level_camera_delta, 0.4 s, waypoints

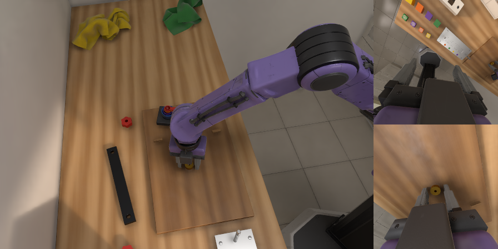R -12 813 424, 0 100 0, -99 0 15, 40. L 204 503 -16, 0 100 0, -59 0 81, 94. Base. Camera 848, -2 82 57, 100 2 0

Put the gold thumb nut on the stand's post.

R500505499500500500500 L500500500 B500500500
